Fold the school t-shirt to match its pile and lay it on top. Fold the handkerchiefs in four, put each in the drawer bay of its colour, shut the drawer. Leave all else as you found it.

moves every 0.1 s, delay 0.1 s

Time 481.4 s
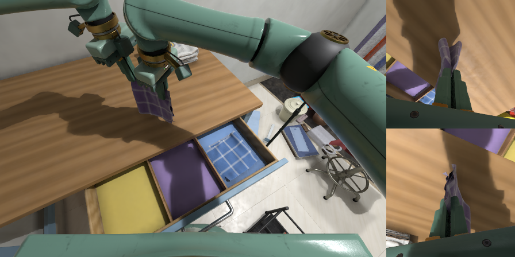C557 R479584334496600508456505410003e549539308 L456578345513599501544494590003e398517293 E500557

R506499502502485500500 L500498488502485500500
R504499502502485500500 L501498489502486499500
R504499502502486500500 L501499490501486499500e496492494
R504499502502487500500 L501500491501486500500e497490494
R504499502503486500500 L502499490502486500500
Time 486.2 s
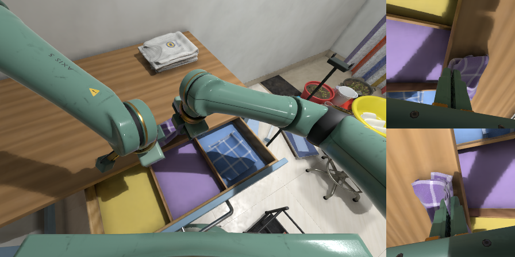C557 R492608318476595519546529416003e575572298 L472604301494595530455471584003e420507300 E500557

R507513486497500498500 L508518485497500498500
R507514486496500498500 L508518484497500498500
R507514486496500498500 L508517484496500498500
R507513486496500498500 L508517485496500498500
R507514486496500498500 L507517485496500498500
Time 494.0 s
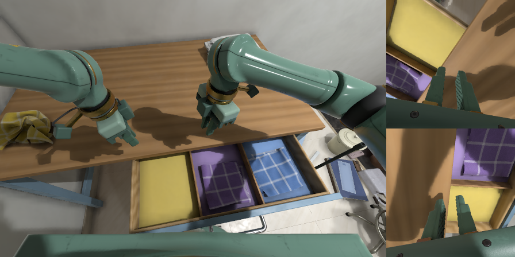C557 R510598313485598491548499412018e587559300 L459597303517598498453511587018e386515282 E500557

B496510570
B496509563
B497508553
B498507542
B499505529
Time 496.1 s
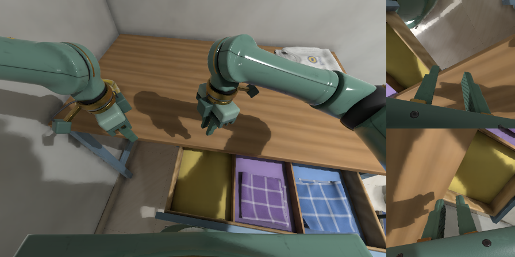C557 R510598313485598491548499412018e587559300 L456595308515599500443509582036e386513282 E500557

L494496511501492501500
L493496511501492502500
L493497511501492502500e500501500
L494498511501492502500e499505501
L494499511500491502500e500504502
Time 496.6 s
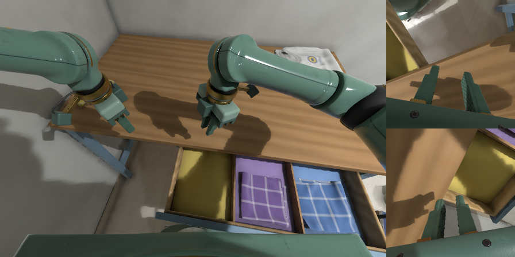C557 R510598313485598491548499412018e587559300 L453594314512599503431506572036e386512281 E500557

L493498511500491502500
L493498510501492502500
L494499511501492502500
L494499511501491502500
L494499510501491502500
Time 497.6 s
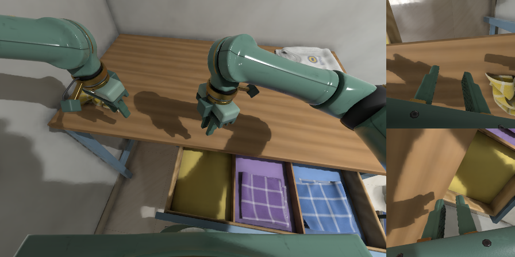C557 R510598313485598491548499412018e587559300 L445593325504600508410500544036e387513283 E500557

L493501509502481500500
L493501510502481500500e500502501
L493502510502481500500e499507502
L493502509502481500500e500505502
L493502508503481501500
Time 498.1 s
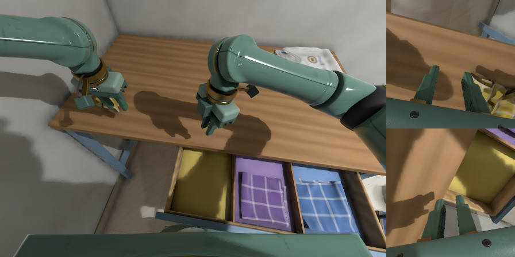C557 R510598313485598491548499412018e587559300 L442594331500599512401499511036e387514284 E500557

L492502508503481501500
Re499500500 L492503508502481500500e500506502
L492504508502481500500e499508502
L492504507502482500500e502504503
L494504506502483500500e503501503
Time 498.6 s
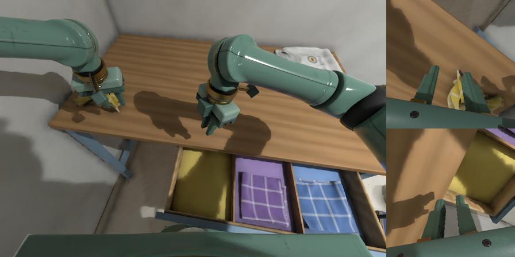C557 R510598313485598491548499412018e587559300 L437596336495599515403498475036e388516285 E500557

L494504506502483500500
L494504506502484501500
L494503506502486501500e503505504
L495503506502487500500e499509502
L495503504501488500500
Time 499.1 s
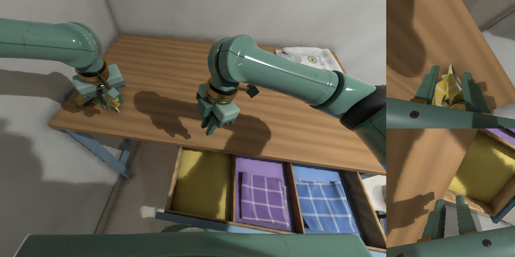C557 R510598313485598491548499412018e587559300 L434598339489598516415499447036e390517287 E500557

L495503504501489500500
L496502503501491500500
L498502502501493500500
L499501501
hold
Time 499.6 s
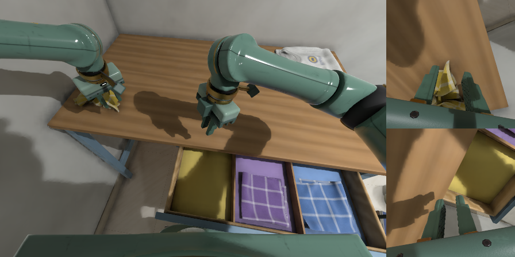C557 R510597313485599491548499412018e587559300 L432600341486598515426500433036e390518288 E500557

hold
hold
hold
L498504502499500500488
L495509505499500499500
L492515508498500498500
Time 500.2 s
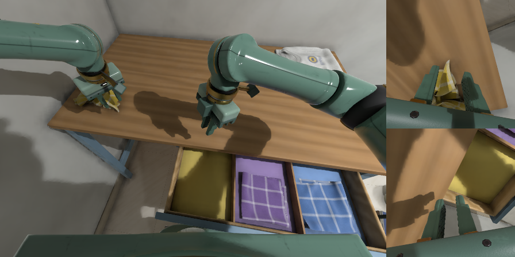C557 R510597313485598491548499412018e587559300 L431600342486598515427500432036e390519288 E500557

L490517510497500497500
L491519509497500497500
L492518508497500497500
L493516506497500497500
L495515505498500497500
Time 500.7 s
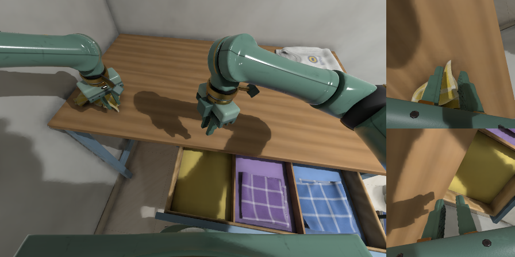C557 R510597313485598491548499412018e587559300 L427610346491599509427500432024e391526290 E500557

L497514503499500498500
L498513501499500499500
L499512501
L500511500
L500508499
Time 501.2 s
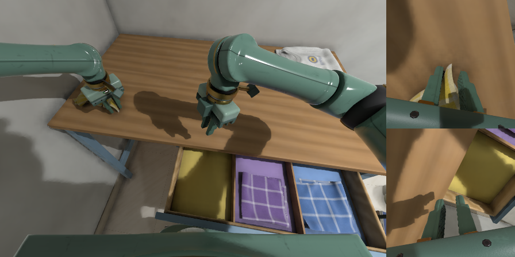C557 R510597313485598491548499412018e587559300 L425617348494600506427500432024e392531291 E500557

L501506499
hold
L500500500
hold
hold
L500500500500500500497
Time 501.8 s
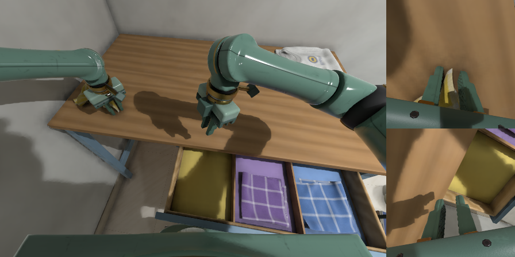C557 R510597313485598491548499412018e587559300 L425620348494600506427500432024e392533291 E500557

hold
L500500500500500500497
hold
L500500499500500500497
hold
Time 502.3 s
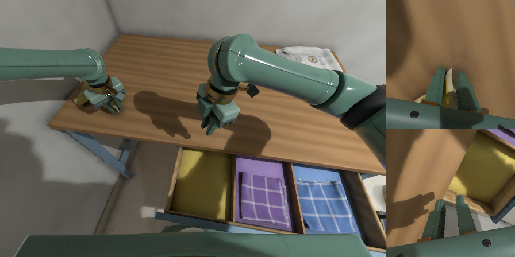C557 R510597313485598491548499412018e587559300 L425620348494600506427500432016e392533292 E500557

L500500499500500500497
hold
L500500500500500500497
hold
L500500500500500500497
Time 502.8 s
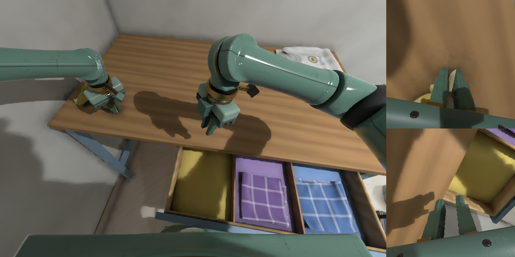C557 R510597313485598491548499412018e587559300 L425620348495600506427500432010e392533291 E500557

hold
L500500499500500500497
hold
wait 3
L500500500500500500507
hold
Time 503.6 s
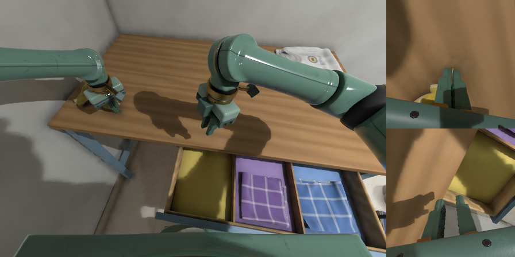C557 R510597313485598491548499412018e587559300 L425620348495600506427500432002e392533291 E500557

hold
hold
hold
L500493499501500500490
L501487499
L501483499500500500500
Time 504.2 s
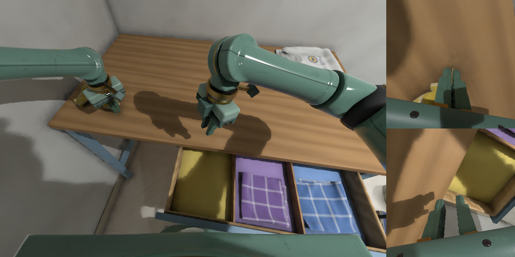C557 R510597313485598491548499412018e587559300 L425619348495600507427501432002e392532291 E500557

L501484499
L501484500
L501485499
L501490499
hold
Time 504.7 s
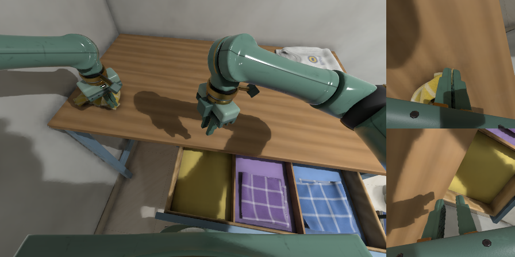C557 R510597313485598491548499412018e587559300 L426610348495600507427501432002e391528290 E500557

L500500500
hold
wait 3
L499500499
hold
hold
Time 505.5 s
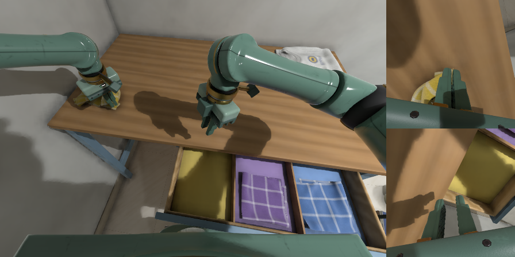C557 R510597313485598491548499412018e587559300 L426610348495600506427500432002e391528290 E500557

hold
R501499500500501501518 L500494499501500500500
R502499501500503503500 L500488499502500499500
R502498502500504504500 L500482499502500499500
R503497502500505505500 L501478500502500498500
R503497503500506506500 L502474501503500498500
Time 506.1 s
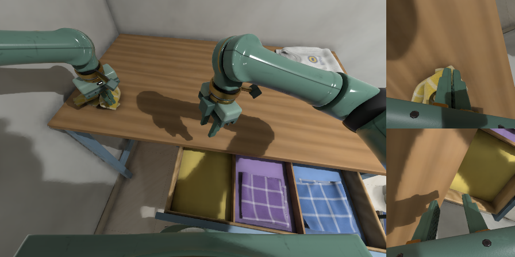C557 R511597313482598491545500411036e589560299 L426606348495600509427503432002e389526288 E500557

R503498504500507507500 L503471501504500498500e494485491
R504497505500508508500 L503468500504500497500e494483490
R505497504500508509500 L504466499504500497500e494485490
R505497504500509509500 L505465499505500497500
R504496505500510509500 L506464499505500497500
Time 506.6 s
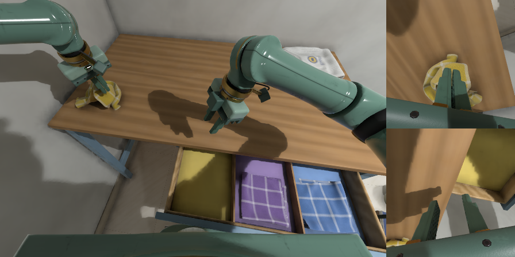C557 R513596316468595494532505406036e596564294 L427591348500599516427511432002e386519283 E500557

R503496504500509509500 L507462500505500497500
R503496504500509510500 L509461501505500497500
R503497504500510510500 L513460500505500496500
R503497504500510510500 L514460499505501496500
R503497504500509509500 L516460499505501496500
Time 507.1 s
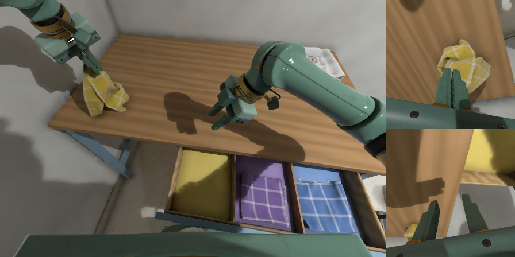C557 R515594318452587501514509401036e603569287 L432571348506597525428522434002e383512278 E500557

R502497504501509509500 L518461499505500497500
R502497505501510510500 L520462499506500497500
R503497504500510510500 L520463499506500497500
R503497504500509510500 L519465499505500496500
R502497504500509509500 L520466499505500496500
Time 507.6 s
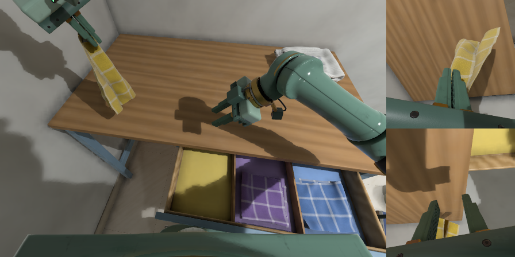C557 R516593321438578511494510401036e609574279 L441551348512593535429532437002e385504276 E500557

R502497503500509509500 L522468498505501497500e509483498
R502497503500509509500 L523470497505501497500
R503498503500509509500 L525472497504501497500
R503498503500508509500e503511484 L527475497504500497500
R502497504500508508500 L529476496504500497500
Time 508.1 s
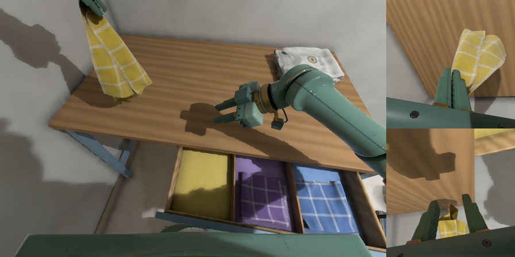C557 R518592323429567522476507403036e613578271 L453534347518589542431542441002e391496276 E500557

R502498503500508508500 L531477495504501497500
R502498502501508508500 L531479495504501497500
R502499501501507507500 L530481495504500497500
R502499502500506506500 L528484495503500497500
R501499502500506505500 L525487496503501498500
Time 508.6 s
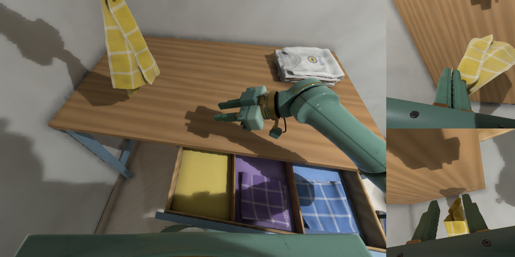C557 R519591325424556533462503407036e614583263 L469523345522585548433549444002e399489278 E500557

R501499501500505505500 L520490497503501498500
R500499500500503504500 L515492498
R500499500 L509495499501500499500
hold
hold
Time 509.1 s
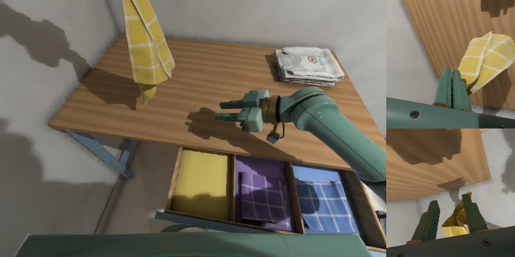C557 R519591325422550538456500410036e614585259 L479518344525583551434553447002e405486279 E500557

L499500499
hold
hold
hold
R499500500
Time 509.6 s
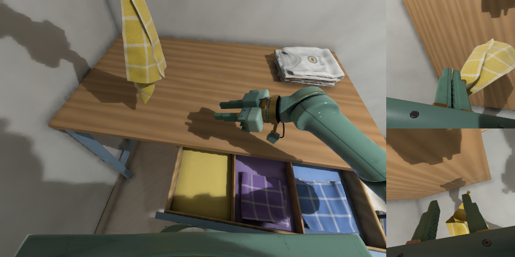C557 R519591325423550538456500410036e614585259 L479518344525582551434553447002e405486279 E500557

hold
hold
hold
hold
hold
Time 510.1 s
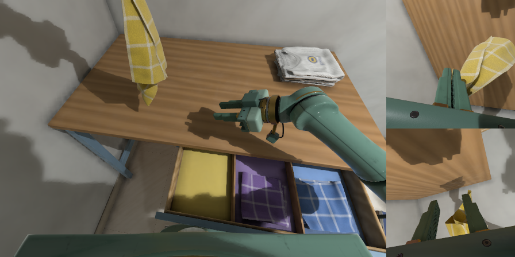C557 R519591325423551538456500410036e614585259 L479518344525582551434553447002e405486279 E500557

hold
hold
hold
hold
hold
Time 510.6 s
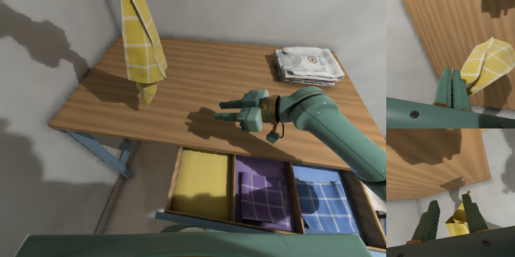C557 R519591325423550538456500410036e614585259 L479518344525582551434553447002e405486279 E500557

hold
hold
hold
hold
hold
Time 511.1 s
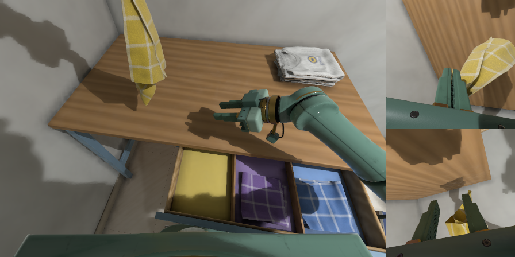C557 R519591325423550538456500410036e614585259 L479518344525582551434553447002e405486279 E500557

hold
hold
hold
hold
hold
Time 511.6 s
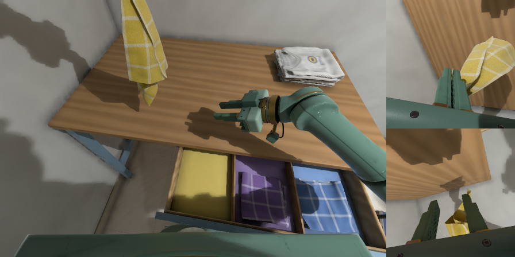C557 R519591325423550538456500410036e614585259 L479518344525582551434553447002e405486279 E500557

hold
hold
hold
hold
hold
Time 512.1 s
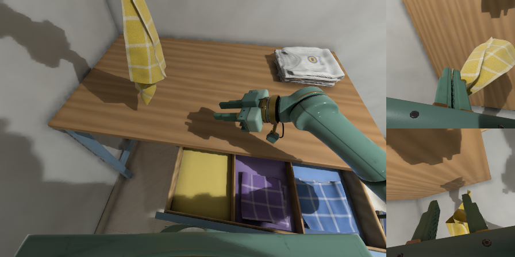C557 R519591325423550538456500410036e614585259 L479518344525582551434553447002e405486279 E500557

hold
hold
hold
hold
hold
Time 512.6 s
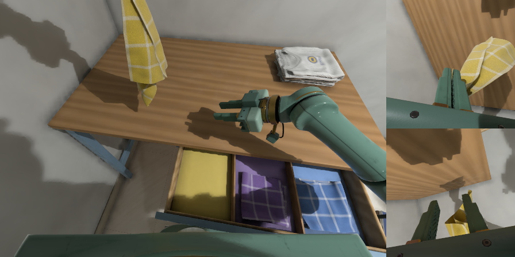C557 R519591325423550538456500410036e614585259 L479518344525582551434553447002e405486279 E500557

hold
hold
hold
hold
R499499499500501500494
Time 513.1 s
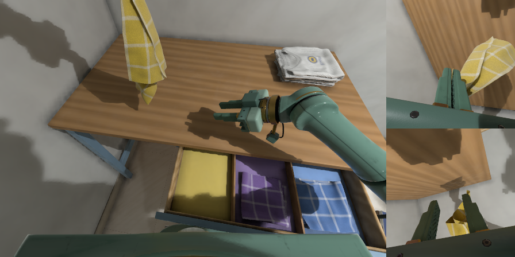C557 R519591325423550538456500410036e614585259 L479518344525582551434553447002e405486279 E500557

R497495498501502501500
R493491498501503502500
R489487497502505502500
R485485497502507503500
R484483498502508503500
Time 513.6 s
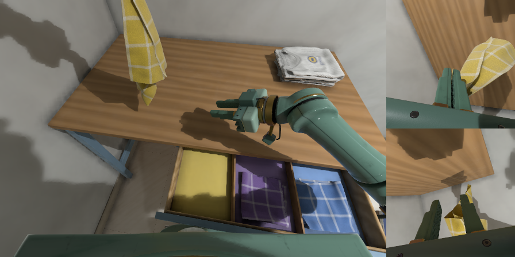C557 R515587325424548544450501413030e612587260 L479518344525582551434553447002e405486279 E500557

R482482499503509504500
R481482500503509504500
R480483501503509504500
R480484502503509504500
R481486503503509504500
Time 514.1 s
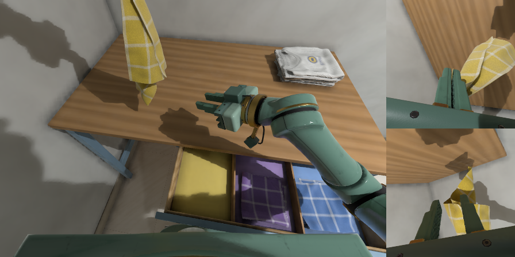C557 R506578325429540558437500422030e599595264 L479518344525582551434553447002e405486279 E500557

R480487505503509503500
R479488507503509503500
R478488512503510503500
R478489517503510502500
R479491519503510502500
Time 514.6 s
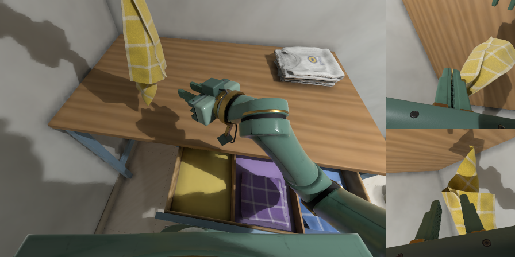C557 R495571329438533571425500434030e579602267 L479518344525582551434553447002e405486279 E500557

R481493520503509502500
R485495518502507502500
R489496514502505501500
R494498507
hold
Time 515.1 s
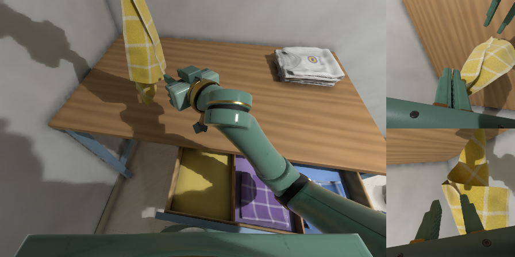C557 R486569339447528580417500445030e563602271 L479518344525582551434553447002e405486279 E500557

hold
hold
R499500500502500498494
R499500500503501496500
R499500501505501493500
R498500501507501490504
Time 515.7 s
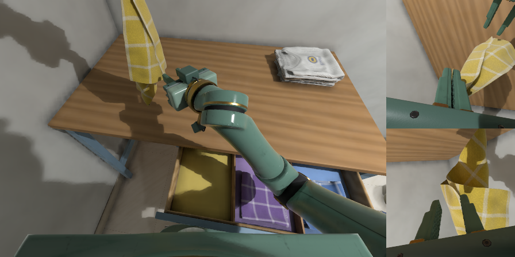C557 R486569339448528581416504445030e562602271 L479518344525582551434553447002e405486279 E500557

R498501502508501489500
R497502502508501489500
R497502503508501489500
R497501503507501489500
R497502504505501493500
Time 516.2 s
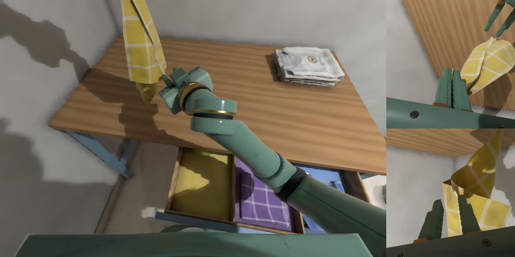C557 R484569340455526586419528449024e562600274 L479518344525582551434553447002e405486279 E500557

R496502505
R496502507
R496502508
R497502509
R497501509
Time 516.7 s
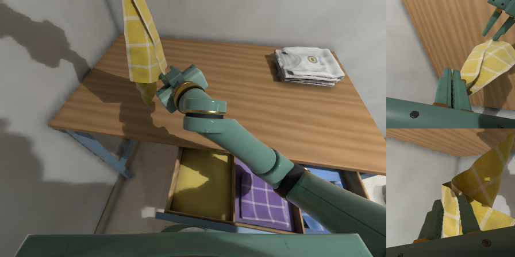C557 R482571344457524587420535451024e562599276 L479518344525582551434553447002e405486279 E500557

R497501507
R497501505
hold
R500500501
hold
